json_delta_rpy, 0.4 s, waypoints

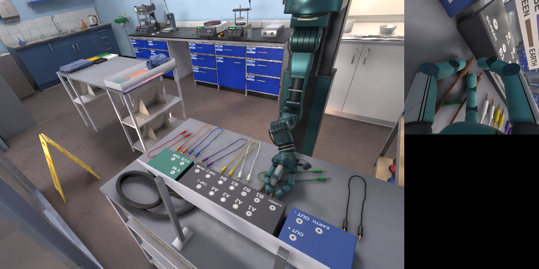R 546 85 847, 85 -2 -53, 24 -87 43, 24, tips 0 -21 152, 18 10 153, -18 10 153. Base. Camera 1043 224 1503, -59 -54 -60, -59 79 -12

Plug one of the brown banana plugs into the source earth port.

{"arm": {"position": {"x": 1.3, "y": -0.1, "z": -1.9}, "grip": 0.17, "thumb": {"thumb_x": 0.0, "thumb_y": -0.1, "thumb_z": 0.0}, "index": {"index_x": 0.2, "index_y": 0.5, "index_z": 0.2}, "middle": {"middle_x": -0.3, "middle_y": 0.6, "middle_z": 0.2}}, "base": {"forward": -0.1, "left": 0.0, "turn_left": 0.0}}
